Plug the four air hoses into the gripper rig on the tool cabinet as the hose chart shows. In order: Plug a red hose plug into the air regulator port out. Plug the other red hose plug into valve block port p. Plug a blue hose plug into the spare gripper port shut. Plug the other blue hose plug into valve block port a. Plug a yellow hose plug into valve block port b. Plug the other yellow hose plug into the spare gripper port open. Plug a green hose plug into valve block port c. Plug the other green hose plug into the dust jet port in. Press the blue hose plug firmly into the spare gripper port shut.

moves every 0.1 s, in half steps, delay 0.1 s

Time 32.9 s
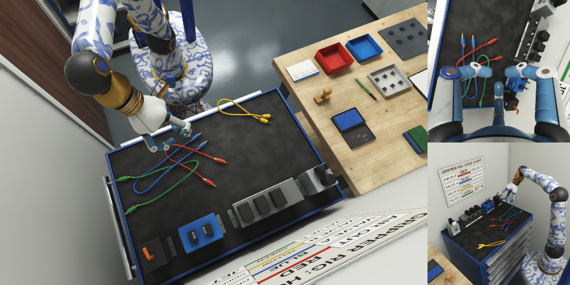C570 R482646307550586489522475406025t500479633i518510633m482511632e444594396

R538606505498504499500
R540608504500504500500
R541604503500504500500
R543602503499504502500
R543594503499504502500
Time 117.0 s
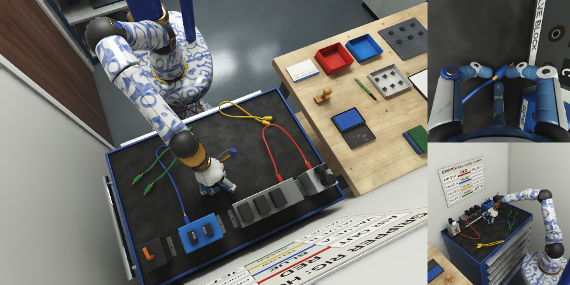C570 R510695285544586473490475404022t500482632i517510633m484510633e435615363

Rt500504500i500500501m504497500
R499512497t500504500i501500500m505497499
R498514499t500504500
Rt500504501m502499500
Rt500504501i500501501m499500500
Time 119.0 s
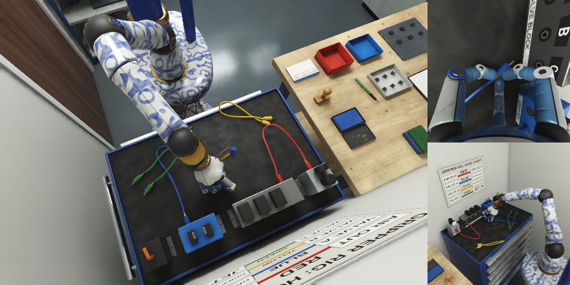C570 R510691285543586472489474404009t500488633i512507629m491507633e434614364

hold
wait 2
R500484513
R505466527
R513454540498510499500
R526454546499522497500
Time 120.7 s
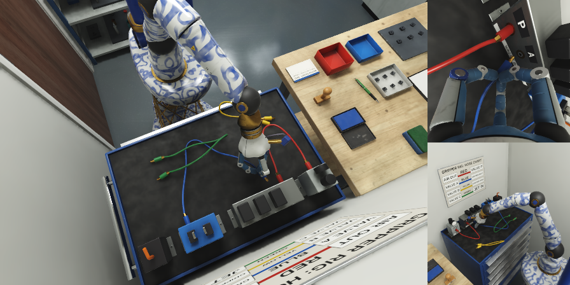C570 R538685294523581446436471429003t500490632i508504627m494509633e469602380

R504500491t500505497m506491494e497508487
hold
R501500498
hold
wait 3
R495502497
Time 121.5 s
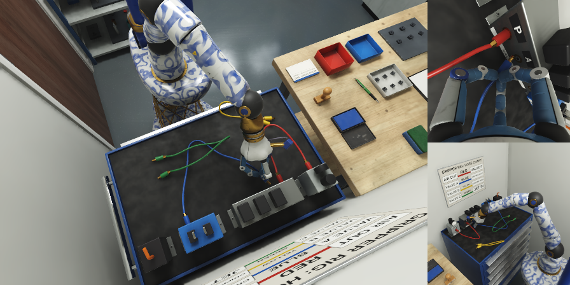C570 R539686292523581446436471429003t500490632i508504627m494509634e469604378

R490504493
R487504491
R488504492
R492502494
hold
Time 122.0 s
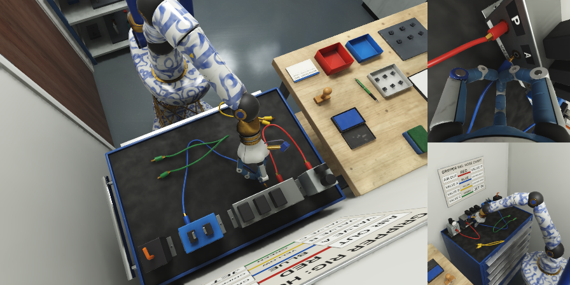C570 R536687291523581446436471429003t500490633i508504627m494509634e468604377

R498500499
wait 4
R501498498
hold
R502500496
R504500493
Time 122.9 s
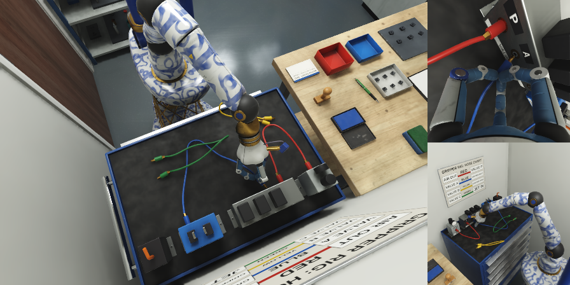C570 R536687290523581446436471429003t500490633i508504627m494509634e468604376

R504500493
R504498493
hold
R504498497502500501500
R506498501504500502500
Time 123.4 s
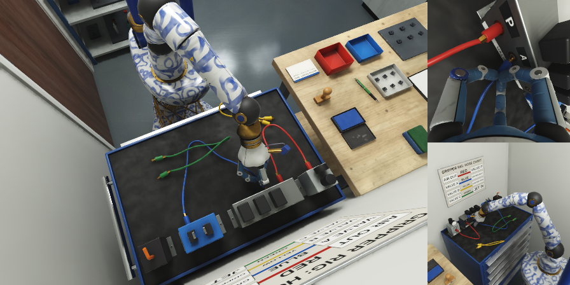C570 R537686289522582447436471429003t500490633i508504627m494509634e468605375

R508496502504500502500
R510496503504500502500t500507496i499500501m508490492
R511496501504500502500i498500500m509490491
R510496498504498500500t500508495i498499500
R510494498504498500500m510490491
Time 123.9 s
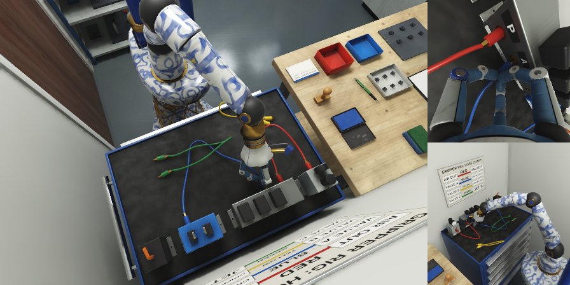C570 R538686289521584450437473427002t500490633i507504628m494508634e469607373

R508496497
R507498495
R505500494500500500500
hold
hold
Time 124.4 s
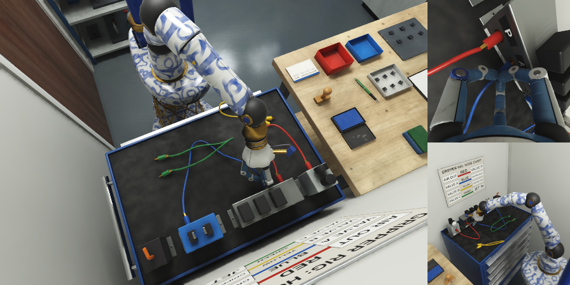C570 R539685289521585451437474427002t500490633i507503628m493508634e470607372

hold
hold
R504498500
R507498499498498499500
R509498496495498497500
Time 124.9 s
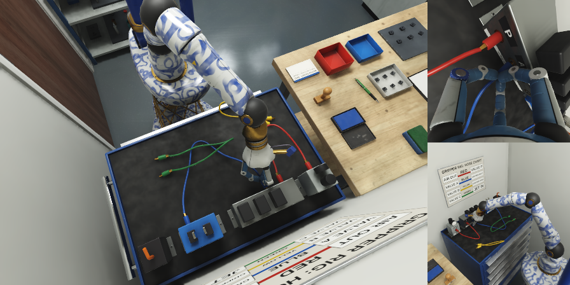C570 R539685289521585451437474427002t500490633i507503628m493508634e470607372

R509498491493500496500
R511500487491500496500
R511500483491498496500
R512498481492498498500
R512500481494500499500
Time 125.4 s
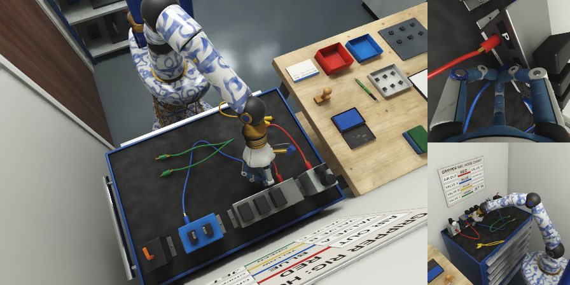C570 R540685287523581446436471429003t500490633i507503628m491507635e470607374

R509502487496500498500
hold
R505500494
R501500503
R499500506
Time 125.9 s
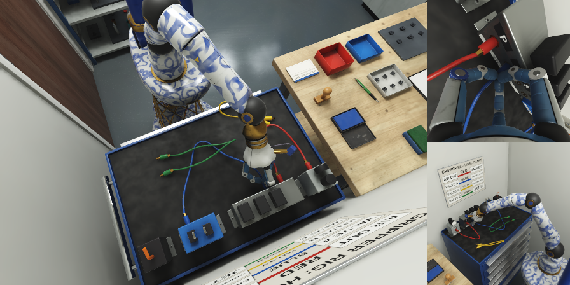C570 R541685287523580444436470430003t500490633i506503628m491507634e471607374

R498500508
hold
R497500505
Rt500508495i498499499m511489490
R498498504
Rm511490490
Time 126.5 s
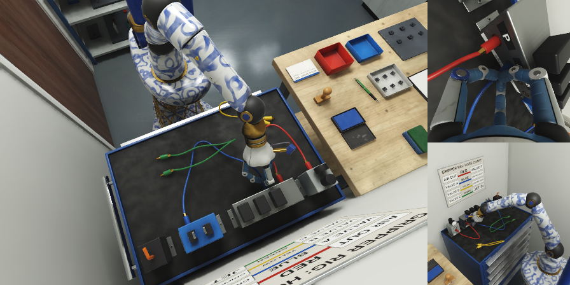C570 R540685288524579444436470429002t500492633i507504629m494509635e471606376

Rt500503496i501500500m506493492
R497498505t500494498i507504502m497498496
R495498511t500488500i511506504m490502498
R495498515t500487502i510506504m489503499
R492498516t500492501m490503501
R492498516m495501500
R490492520t500500499
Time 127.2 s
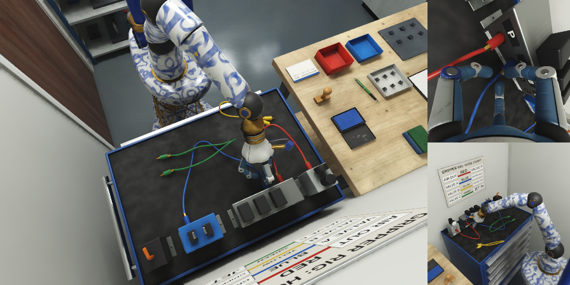C570 R539685291524579444436469430025t500478633i518510633m483511633e470603379

R491484522
R490476524
R491468522
R493478514
hold
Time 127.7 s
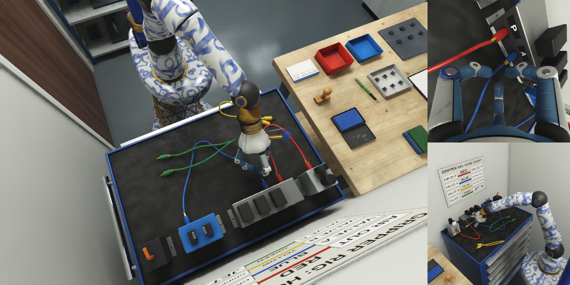C570 R537679297524579444436469430026t500479633i518510633m482511632e467600385

hold
hold
hold
R496480507
R492462521500498500500
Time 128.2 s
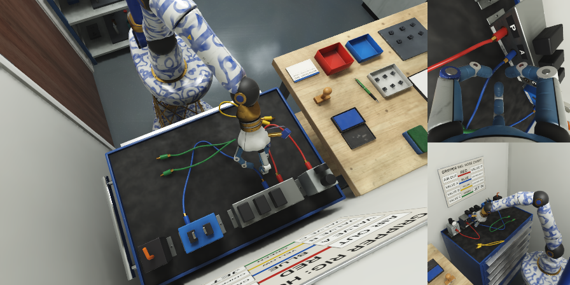C570 R536677297524579444436469429026t500479633i518510633m482511632e466599386

R484456541505494503500
R481458560514486507500
R479476579525478512500e467484530
R475494595531470518500e472488524
R475508599536466522500
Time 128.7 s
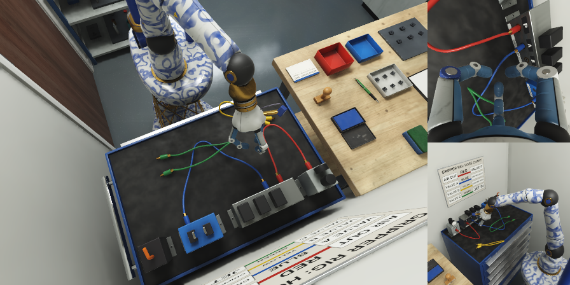C570 R531670316524588460451476416026t500479633i518510633m482511632e459594396

R479516601535464524500
R480524599533464528500
R480528595532466529500
R483536583527470527500
R486542569522474522500
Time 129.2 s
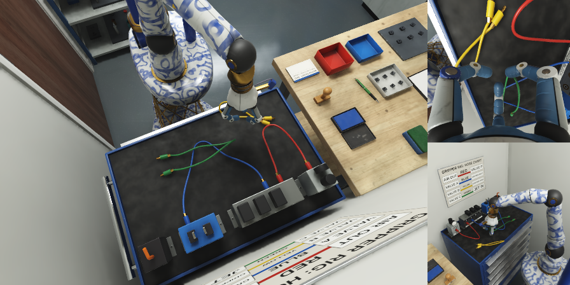C570 R525677342509599492484493402026t500479633i518510633m482511632e459593398

R489538548514482516500
R494532530510490512500
R496522516505494507500
R498512508
R498506504
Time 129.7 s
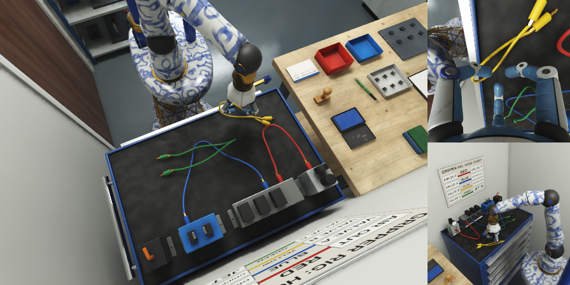C570 R523684350500600499494499400026t500479633i518510633m482511632e460594395

R499502502
hold
hold
hold
R500512496500504500500t500502499i498499499m501499499
R499526493500506500500t500504498i495497497m504497497
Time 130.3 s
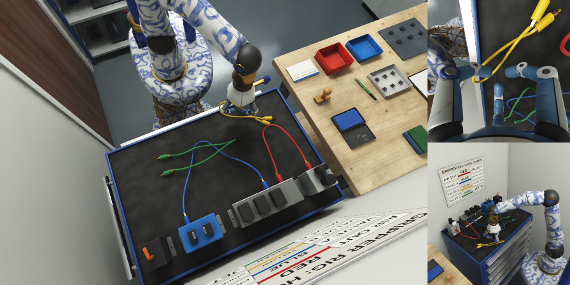C570 R523685350500600500493500400026t500479632i518510633m482511632e460595394

R498534490500506500500t500501500i499499499m501499500
R499536493500506500500i501500501m500500501
R500536496500504500500
R499536497500502500500i501501501
R498528499
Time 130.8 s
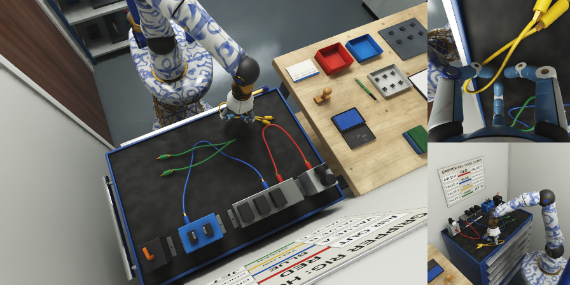C570 R523695349500600500489500401023t500480632i517509633m483510632e462597389

R500520500
hold
hold
Rm499501503
Rt500499501
Rt500502501i498499500m498502503
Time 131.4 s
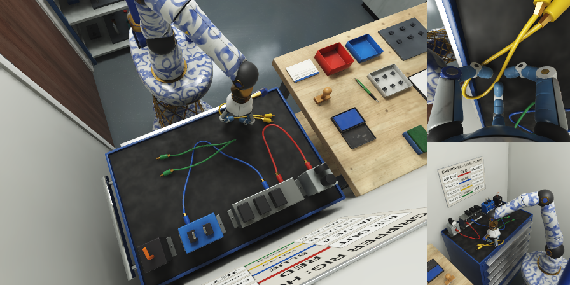C570 R522697349500600500489500401023t500480632i517510633m483510631e462597388

R502504501t500505501i496497500m498501502
R502502501
Rt500505500i496497500
Rt500504500i495498500
Rt500504500i495498500
Rt500504499i495497499
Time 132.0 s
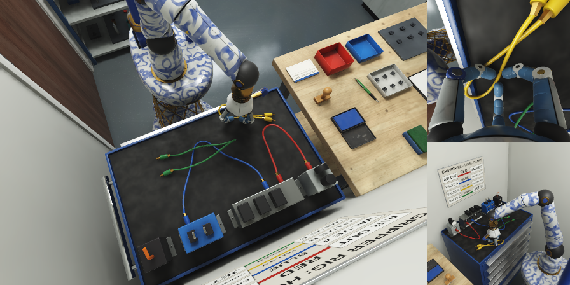C570 R523697349500600500489500401016t500487633i512507633m482510631e462597388

Rt500505499i494497499
Rt500505500i494497499
Rt500504500i494497499
Rt500505500i498500498
Rt500502498i495498496m502500500
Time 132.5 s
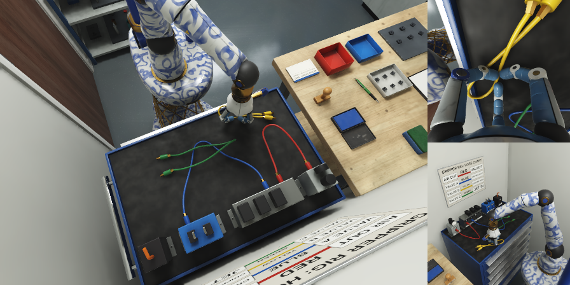C570 R523697349500600500489500401011t500491633i509505635m482510632e462597388

R498504499t500504497i492495494m505498498
R498498499t500505495i489493492m508496496
R498492499t500506496e492500498
R497486501m505497498
R499482502m501499500
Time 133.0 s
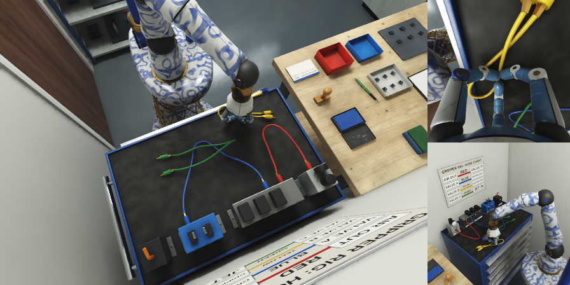C570 R523695349500600500489500401005t500492632i509506634m488507628e461597388

R502480501
R500480500t500506496
Rm501500500
R500496500i489493492
hold
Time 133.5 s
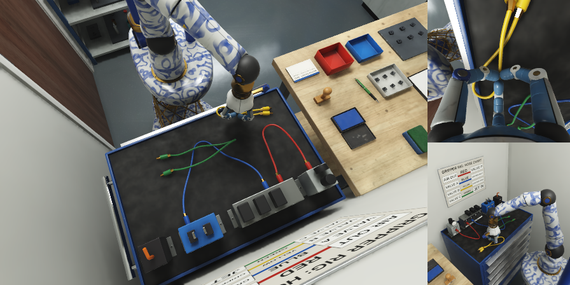C570 R523691349500600500489500401004t500493633i509506634m489506629e460596390

hold
R499490497500504500500
R501478494500506500500
R502466492500510500500m500499500
R502460487500512500500
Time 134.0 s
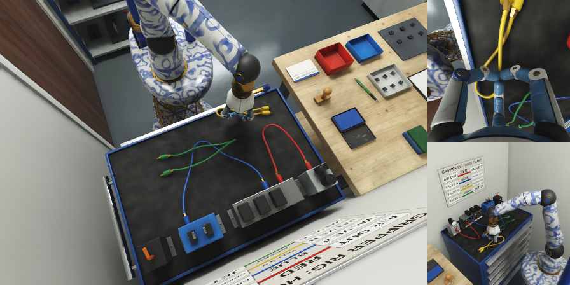C570 R523688348500600500485500401004t500493633i509506634m490507628e460596391

R500458478500520500500
R497462465500528500500
R489476459500530500500
R479492456500530500500
R468508466500518500500
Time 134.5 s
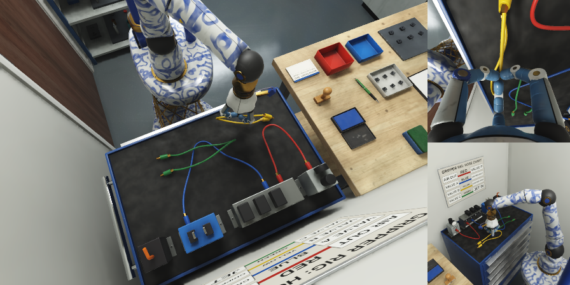C570 R521679340500600500464500407004t500493633i509506634m489506628e460597389

R457520479
R455528491500496500500
R457534497500492500500
R461540498500492500500
R466542501500492500500
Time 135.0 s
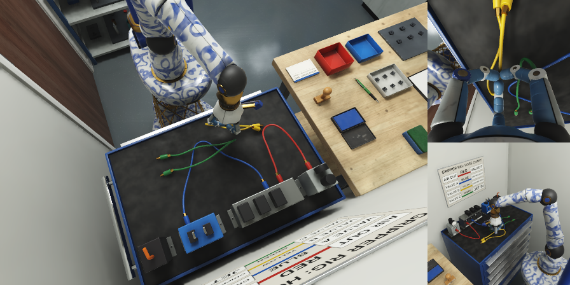C570 R511686335500600500462500407004t500493633i509506634m489506628e457596390

R471540504499492502500
R479536503499494502500
R485526504500496500500i488492492
R488518501500496500500m501500500
R493510501t500506496
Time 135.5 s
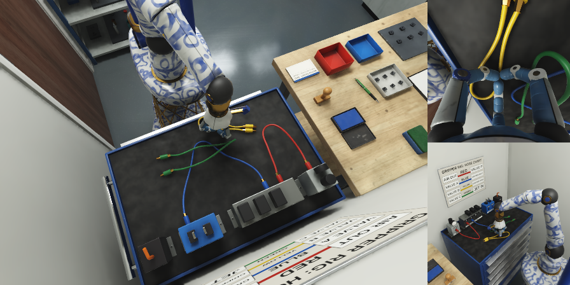C570 R504696336500600500467500406004t500493633i509506635m489506628e456596390

hold
hold
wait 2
Rt500501497i493495494m498501501
Rt500492499i503501497m494503503
Rt500486500i509505498m491505504
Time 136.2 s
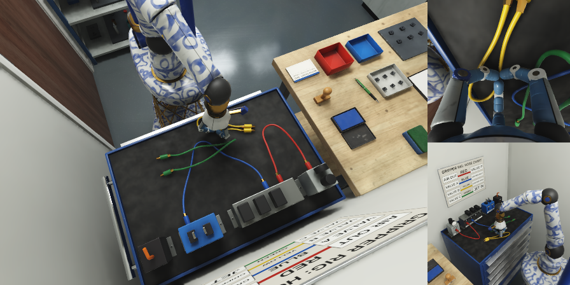C570 R504697336500600500468500405004t500492633i509505635m489506629e456596390

Rt500486500i511507498
Rt500492500i508505500m495503502
Rt500496500m496503502
Rm496502502
R500500500t500499500m496502502
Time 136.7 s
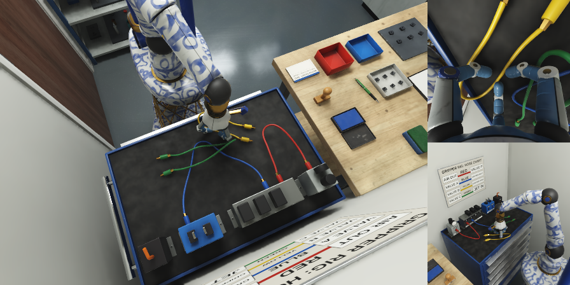C570 R504697336499600500468500405026t500478632i519511632m483510631e456596390

Rm496503502
hold
Rt500500501m496503503
R500498500t500501501
Ri500500501
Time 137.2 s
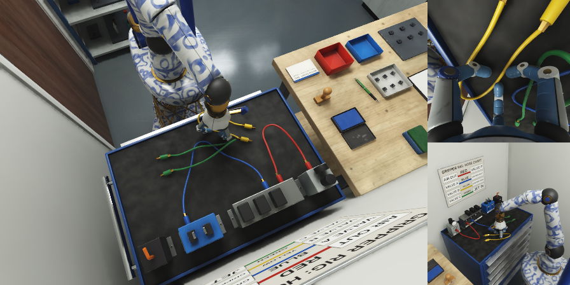C570 R504696336499600500468500405028t500477633i519511632m481511632e456596390

R498496499
R498490499
R500484500m500500501
R502476501m502498499
R500468500
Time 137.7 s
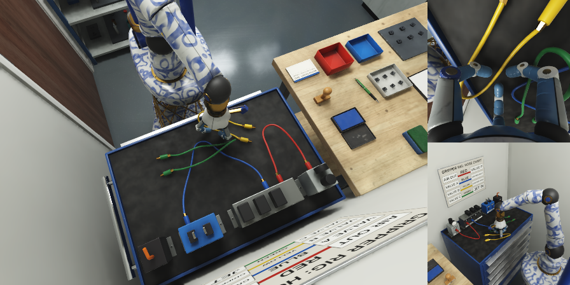C570 R504694336499600500468500405030t500478633i519511633m478513634e456595392

R500462500m502499498
R500460500
R500466500
R500476500500500500500
R500486500
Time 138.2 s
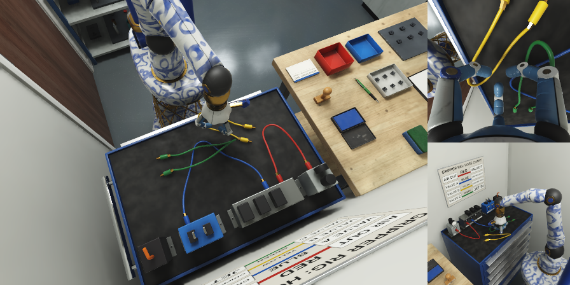C570 R504684336500600500468500405028t500478633i519511633m481511632e456594396

hold
hold
hold
R507480504496494496500m501499500
R517462506491486491500
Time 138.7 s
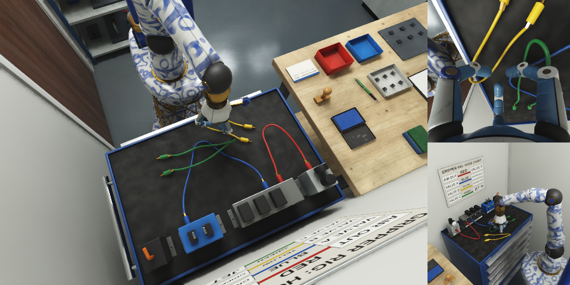C570 R504681336501600499470499405028t500478633i519511633m481511632e456593398

R528462512484474483500
R538472514480464477500
R546482520479458470500
R550490520479456465500
R546498516481458466500
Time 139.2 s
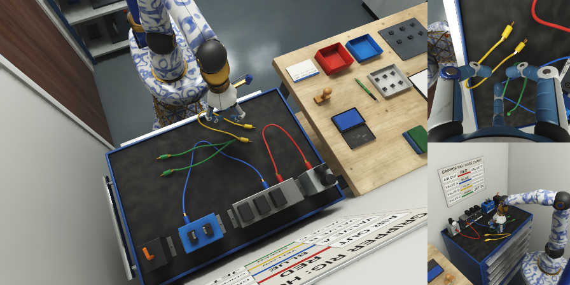C570 R516675340527595486500485401027t500478633i519511633m482510632e457591414

R540502513485462468500
R529506510490472475500
R519510507495482482500
R512508504499488488500
R506504501499492493500
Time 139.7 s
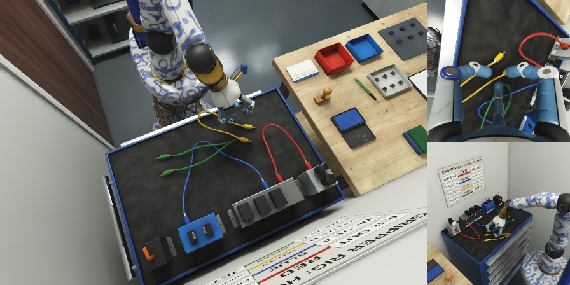C570 R524676343548587487519475405027t500478633i519511633m482510632e456590416

R504504502
R502502501
hold
hold
hold
R507510495500496500500
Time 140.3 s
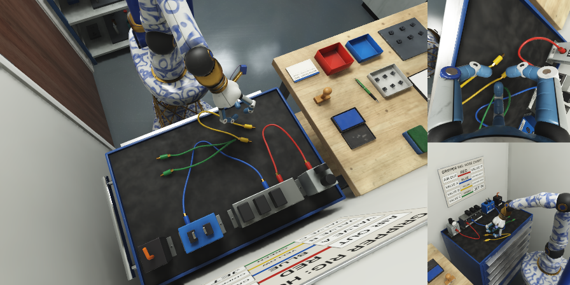C570 R524676343550586487520474405027t500478633i519511633m482510632e456590416

R514522489500494500500
R518530487500492500500
R520532487500490500500
R519534489500490500500
R514536489498492499500
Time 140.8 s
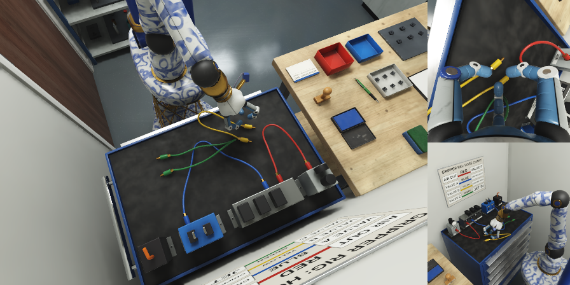C570 R529684340550586492528475407027t500478633i519511633m482510632e455592403

R509538496e491508460
R504538497e491508464
R501534498e495508473
R500530500500500500500e499508479
R499524502
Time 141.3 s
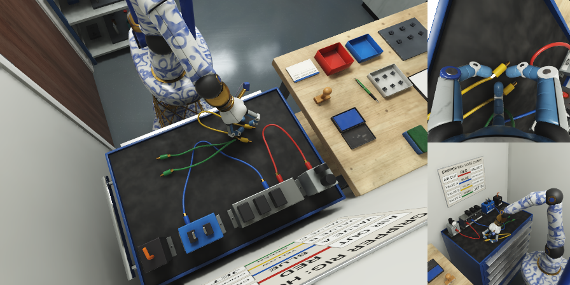C570 R530694339551586492529474408027t500478633i519511633m482510632e454594394

R499518502t500503499i497498499m502499500
R500512500t500505500i495497500m504498501
hold
R502512496t500504501i501500500m504497500
Rt500504500m505497499
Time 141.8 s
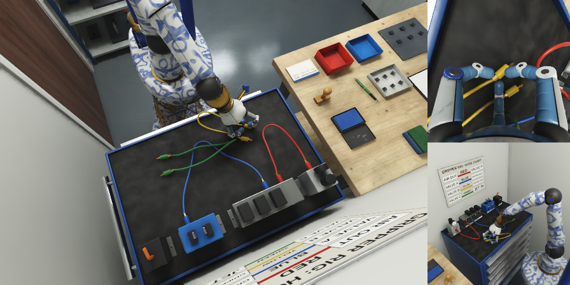C570 R530696339551586492529474408019t500483633i518510632m486509633e454595393

R501512498t500504500m505497499
R502512496t500504500m504497500
Rt500504500m503497500
Rt500500499i499499500m501498499
R504512497t500503498i495497498m504496496
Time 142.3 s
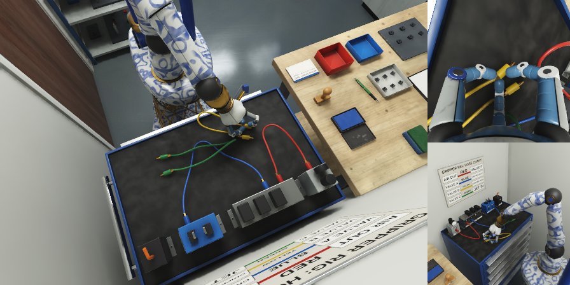C570 R530696339551586492529475408015t500487632i519511632m490507633e454595393

hold
hold
R503510499
R503504499
R503498499
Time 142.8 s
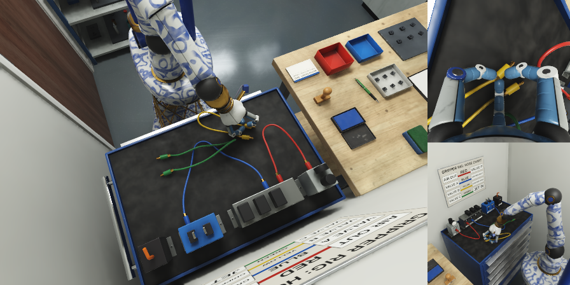C570 R530696339551586492529475408013t500487632i517509630m490507632e454595393

R501490498
R501482498i497498499m505496496
R500480500t500504498i497498499m506496496
R500482500i497498499m506495496
R500488500t500505497
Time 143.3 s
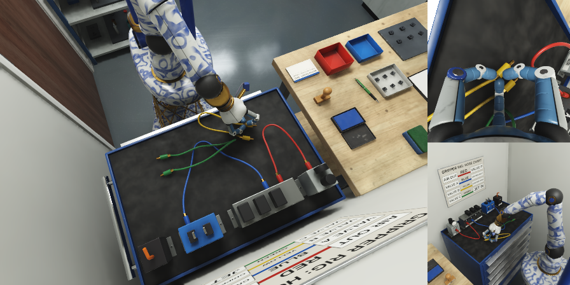C570 R530692339551586492529474408010t500487632i514507629m491506632e454594396

R500494500i497499500m506495496
hold
hold
hold
hold
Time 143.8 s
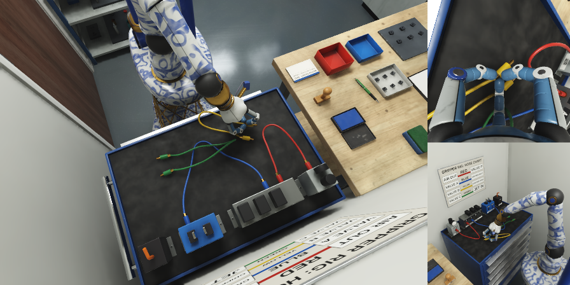C570 R530691339551586492529474408008t500488632i512507630m491506633e454594397

hold
R500482504500502496500
R502462510498504490500
R502444514496506485500
R504432515496508480500
R507420517495508478500t500506497i497498499m508494494
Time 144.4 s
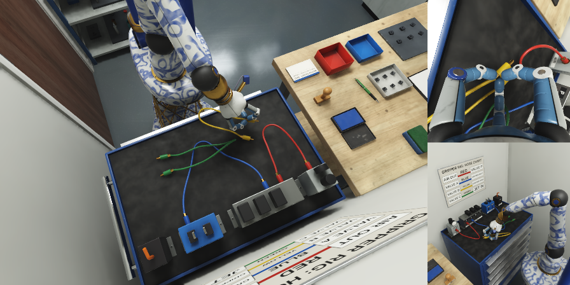C570 R531682341558581488523470407008t500488632i512507630m491506633e455591410

R509412518495508475500t500507496i497498498
R510410516495506473500i496497498m509493493
R514412512495504473500t500508495i496498498m510492492
R518410509494504472500
R519410507493504474500
